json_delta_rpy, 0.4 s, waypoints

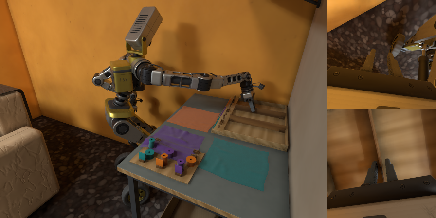R 657 -401 778, 27 -31 -91, -75 -66 1, 20. L 30 288 510, -8 14 -99, 11 -98 -15, 30. Base. Camera -246 -1251 1321, 31 84 -44, 94 -35 -1

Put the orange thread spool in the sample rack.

{"right": {"position": {"x": -9.8, "y": 8.1, "z": 48.5}, "rotation": {"roll": 0.4, "pitch": -0.3, "yaw": 0.6}, "grip": 0.41}}
